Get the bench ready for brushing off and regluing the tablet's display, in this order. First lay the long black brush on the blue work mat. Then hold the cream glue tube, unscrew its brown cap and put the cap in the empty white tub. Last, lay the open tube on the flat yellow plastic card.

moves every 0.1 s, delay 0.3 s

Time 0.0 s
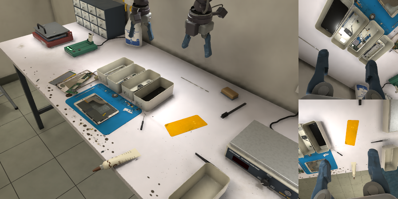C538 R541588424503600505571501430072e543481393 L496603482500600497407501536072e475520527

hold
R502502500501500499500 L495499497498498501500
R504504499503501497500 L487497492495494502500
R507508498505502495500 L478495486492490503500
R510511497507502492500 L472493481489486503500
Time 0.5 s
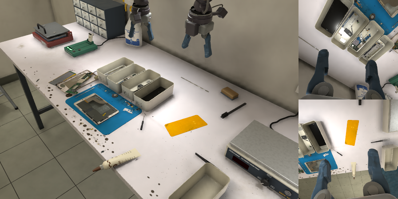C538 R541588424503600505571501430072e543481393 L496603482500600497407501536072e475520527

R513513498509503491500 L469492479487484503500
R514513498510503490500 L469492479486484503500
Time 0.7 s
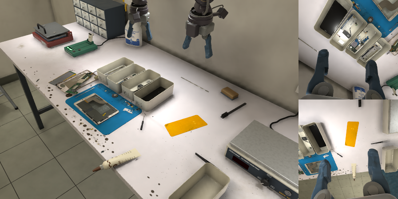C538 R542589424505600507571501430072e543481392 L494602480499600494405501532072e474520528

R516513498510503490500 L470492481486484503500
R517514499509503489495 L473492483486484502500e476516520
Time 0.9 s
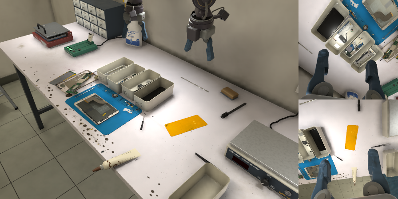C538 R544591424510599511570501429072e543483389 L488601477498599487403502523072e472521530

R519514500509503489500 L476492485486484501500e472517521
R520514501509504489490 L479492488486483500496
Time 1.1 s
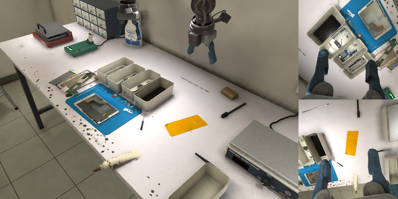C538 R547594424516597517569501427072e542486385 L483599473499598478401502513072e469523534

R522513502509503489500 L482492491486483500500
R523513504510503489489 L485492494486484499493
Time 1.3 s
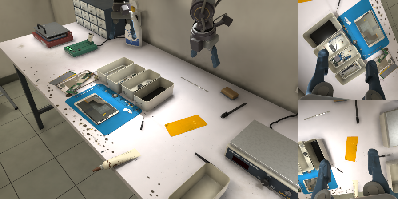C538 R550596424522595522568501426072e541490382 L478598470500595470400501503072e465526538

R525513506509503488500 L488491497486484498500
R527513507509503488492 L491491499486484497500
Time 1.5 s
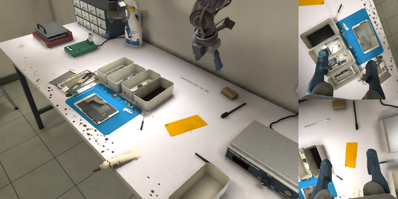C538 R553599424529592526566501425064e541493380 L474596468504592462400501492071e460529541

R528513508509503488500 L495491502486484497500
R530512510509503488489 L498491505487483496494
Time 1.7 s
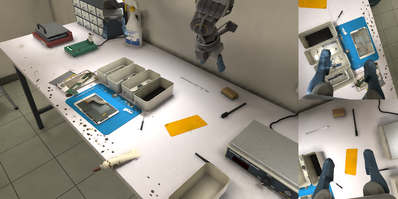C538 R558601425535588531565501424057e541497379 L472595467509589455402501482065e454531545

R531512511509503488500 L501491508487483495500
R531512513509503489490 L504491511487483494495
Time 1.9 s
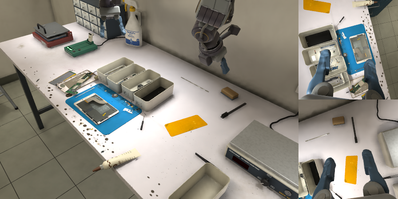C538 R564604426544583535563500422050e542503380 L470593467517584448405500470065e443533551

R530511513508503490500 L507491513488484493500
R527509512507503490495 L508492514489485493500
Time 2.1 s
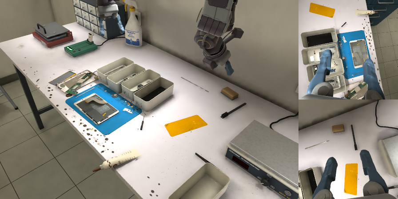C538 R569606428550578539561500421042e543507383 L470591468525579444409500460059e434534553

R522508510506502492500 L508493513491487493500
R517506508505501494500 L507494511493489494500
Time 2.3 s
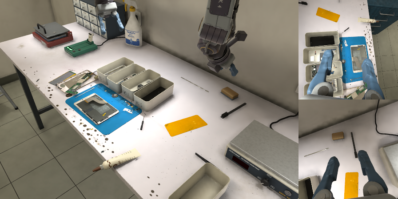C538 R574608430554574541560500420036e543509385 L471590470531575441412499453056e430534554

R511504506503501496500 L505496507495493496500
L503498504497496498497
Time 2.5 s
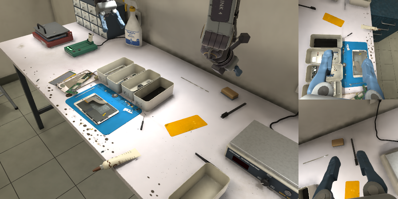C538 R579610432560568543559500419033e543515389 L472588473541568440418500443056e419533556

L501500501499499499497
L500500500
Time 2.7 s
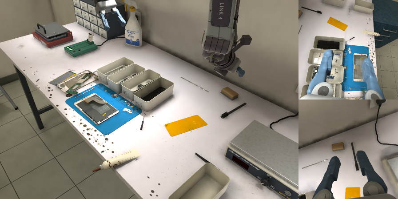C538 R582611433562565544558500419033e543518391 L473587474546565440421500439056e416532556

hold
hold
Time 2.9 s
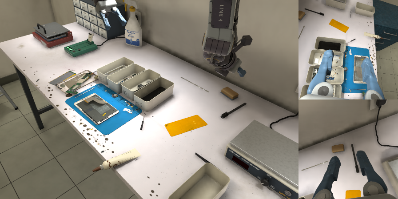C538 R582611434562565544558500418033e543518391 L474587475547564440421500438053e415532556

hold
L500501500e497503499
R501503500 L500504500e497506499
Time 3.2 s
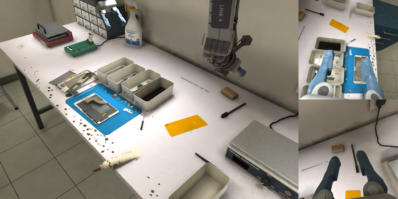C538 R582611434562564544558500418033e543518391 L474587475547564440421500438053e415532556

R500509500e500509500 L500509500e498511499
R500516500e500516501 L500516500e499516500
R500523500e500523501 L500523500e500522500
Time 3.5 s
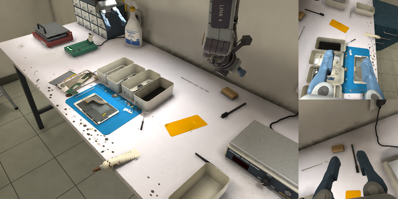C538 R582611434562564544558500418033e543519391 L474587475547564440421500438053e415533556

R500529500e499528502 L500528500e500526499
R500531500e499530503 L500530500e500527499
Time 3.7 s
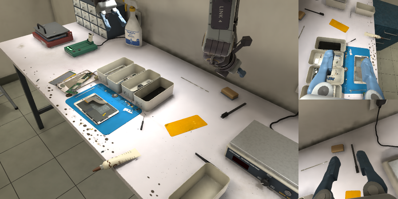C538 R582612434562564544558500418033e543519391 L474588475547564440421500438053e415534556

R500528500e499528502 L500528500e500526499
R500524500e500524500 L500525500e500524500
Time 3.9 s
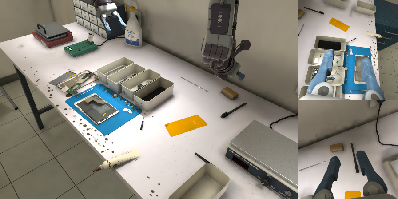C538 R582616434562564544558500418033e543523391 L474592475547564440421500438053e415538556

R500523500e500523500 L500523500e500524500
R500524500e500524500 L500524500e500524500
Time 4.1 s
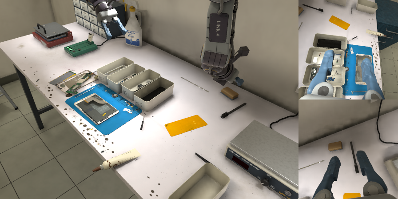C538 R582623434562564544558500418033e543531392 L474599475547564440421500438053e414545555

R500524500e500524500 L500524500e500524500
R500524500e500524500 L500524500e500524500
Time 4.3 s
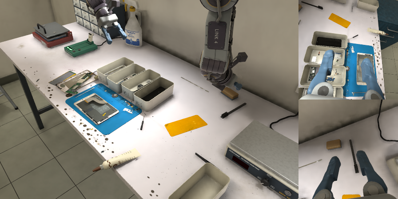C538 R582627434562564544558500418033e543533392 L474602475547564440421500438053e415547555

R500523500e500523499 L500523500e500524500
R500523500e500524499 L500523500e500524500
